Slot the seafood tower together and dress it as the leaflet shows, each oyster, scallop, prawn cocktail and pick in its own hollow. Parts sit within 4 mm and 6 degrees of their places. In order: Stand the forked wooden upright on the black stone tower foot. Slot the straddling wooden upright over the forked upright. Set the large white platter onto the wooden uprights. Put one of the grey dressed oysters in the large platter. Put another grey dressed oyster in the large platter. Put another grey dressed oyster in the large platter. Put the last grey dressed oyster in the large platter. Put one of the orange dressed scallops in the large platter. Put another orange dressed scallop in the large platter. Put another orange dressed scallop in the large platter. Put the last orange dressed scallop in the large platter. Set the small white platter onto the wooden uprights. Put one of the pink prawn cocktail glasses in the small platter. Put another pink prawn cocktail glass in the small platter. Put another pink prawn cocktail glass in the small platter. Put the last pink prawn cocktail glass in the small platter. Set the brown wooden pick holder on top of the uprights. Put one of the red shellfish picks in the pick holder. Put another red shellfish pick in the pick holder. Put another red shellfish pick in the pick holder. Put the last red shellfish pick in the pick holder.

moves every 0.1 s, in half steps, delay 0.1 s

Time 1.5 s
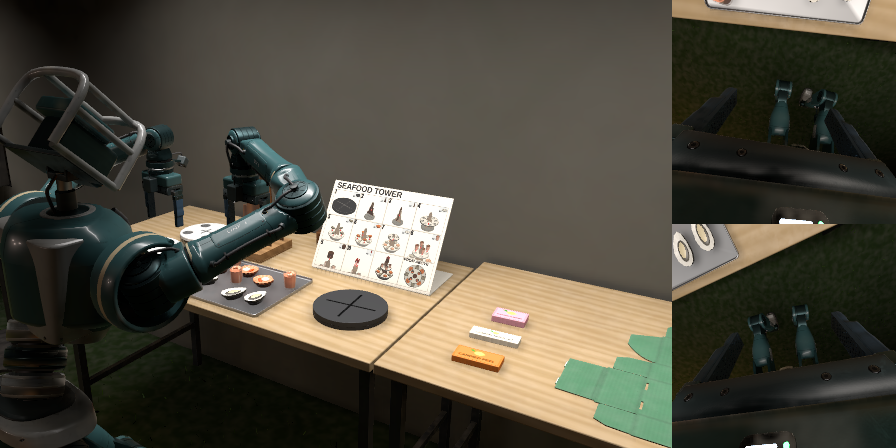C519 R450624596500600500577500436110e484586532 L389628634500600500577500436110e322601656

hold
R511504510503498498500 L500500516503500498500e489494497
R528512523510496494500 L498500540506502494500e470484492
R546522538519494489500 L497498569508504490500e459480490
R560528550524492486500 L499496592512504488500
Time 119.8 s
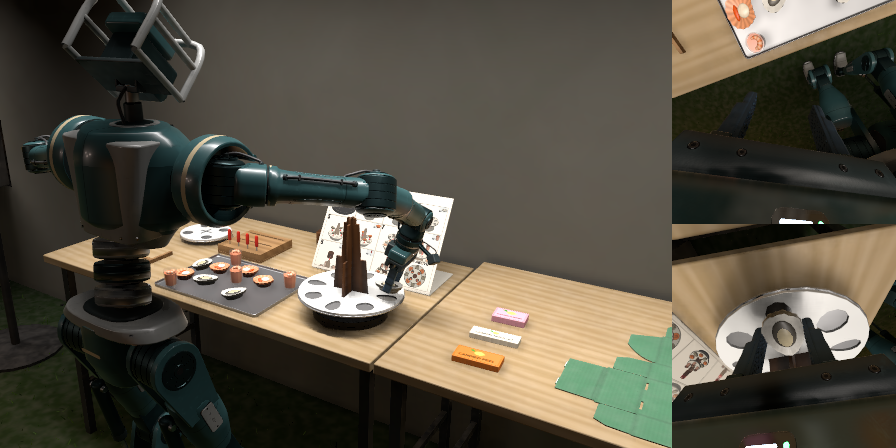C519 R537675626472595514455500411044e521588559 L374638663500600500543500410065e299593666

R495516504
R498508501
hold
hold
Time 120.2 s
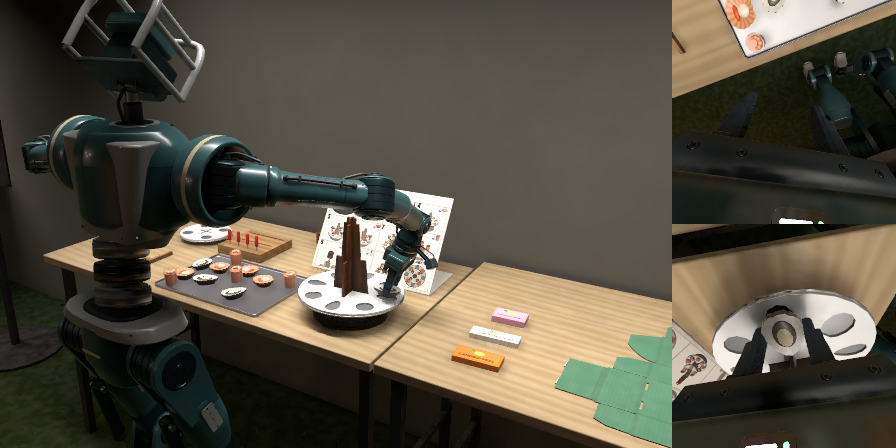C519 R536678627472595514455500411044e520590561 L374638663500600500543500410065e299593666

hold
R500502504
R499506507
R499510507500498500500
R499512507
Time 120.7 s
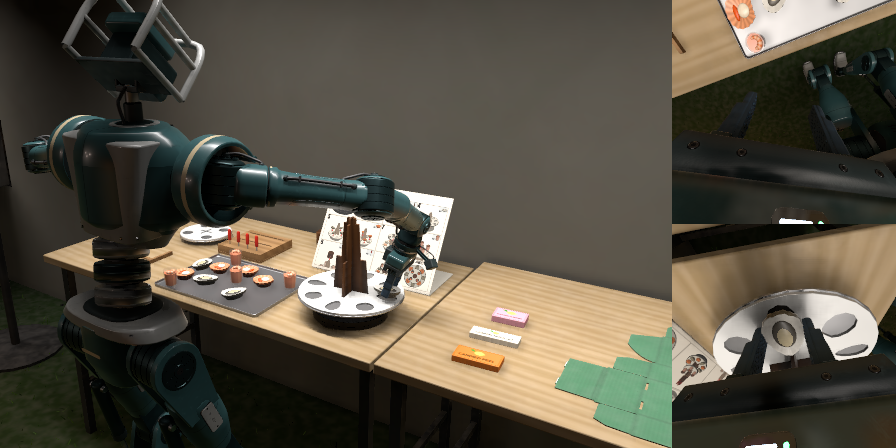C519 R536678628472595514454500411044e520591561 L374638663500600500543500410065e299593666

R498514505
R499514503
R501510502
R499506503
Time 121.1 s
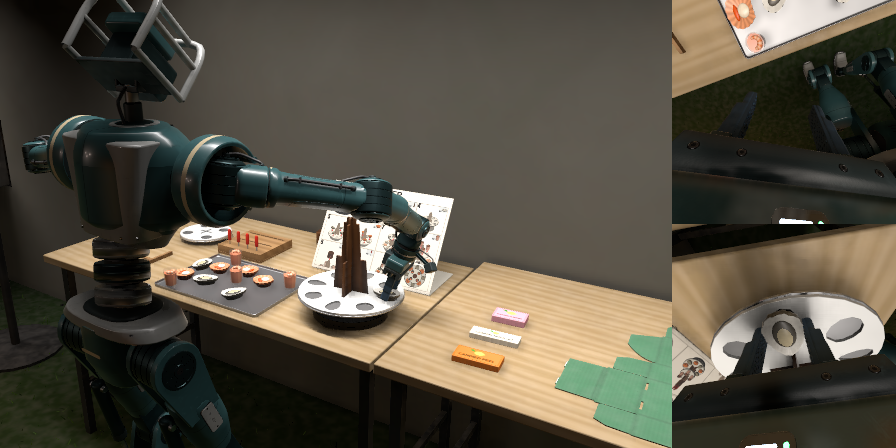C519 R536681629472595514455500411044e519593563 L374638663500600500543500410065e299593666

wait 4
R501504502
hold
hold
R501502502
R499502503500500500510
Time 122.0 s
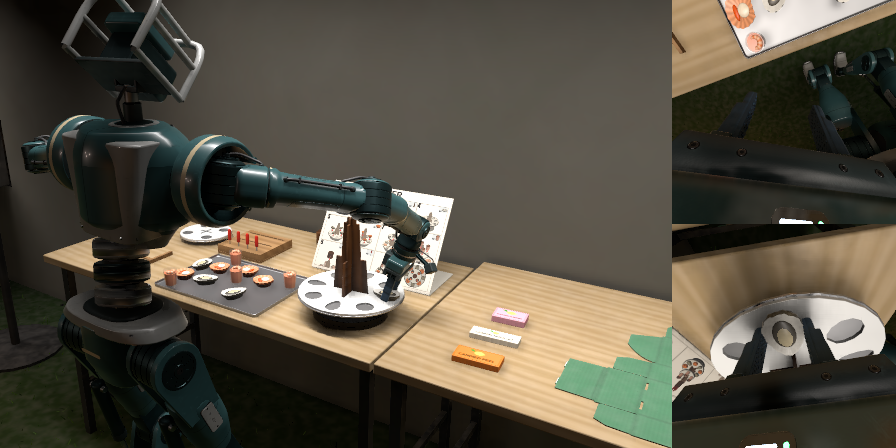C519 R536681629472595514455500410044e519593564 L374638663500600500543500410065e299593666

hold
hold
hold
R500500500500500500506
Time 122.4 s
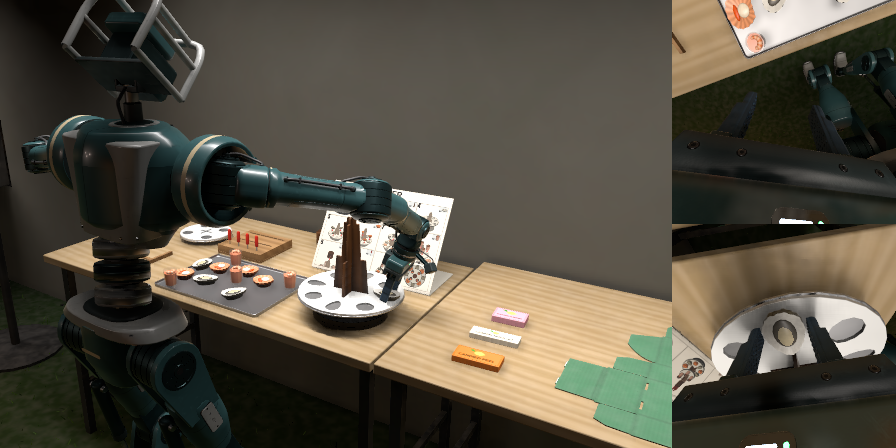C519 R536681629472595514455500410054e519593564 L374638663500600500543500410065e299593666

hold
hold
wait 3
R504486498500500500505
R509470496
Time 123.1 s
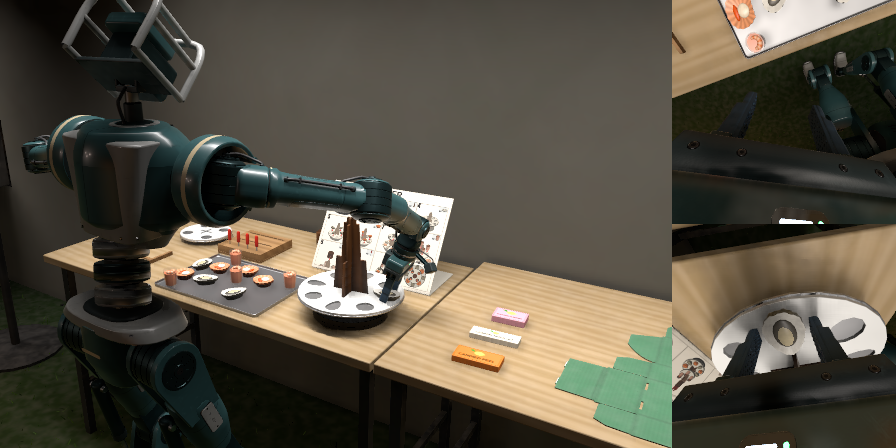C519 R536681629472595514455500410060e519593564 L374638663500600500543500410065e299593666

R514456491e508470485
R512446488500500500504
R506440484500504500500
R494438478500510500503
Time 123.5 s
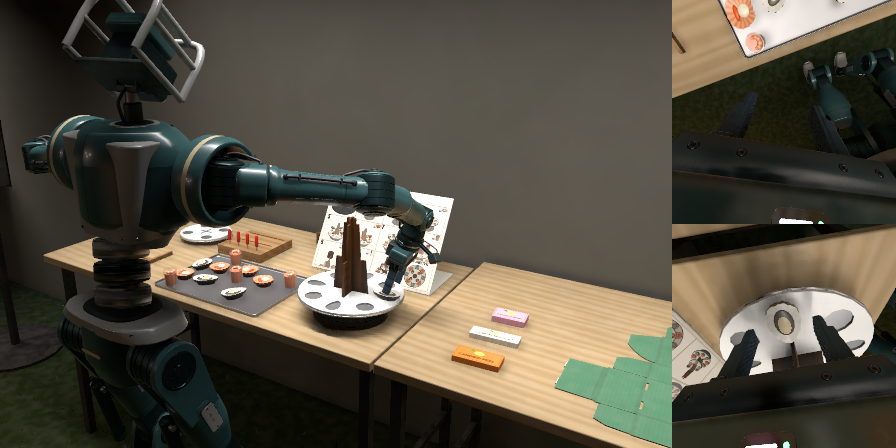C519 R539673627473595514455500411069e521587560 L374638663500600500543500410065e299593666

R476438465500522500500
R462440452501530502504
R454442449501532502500
R452442450499532503500
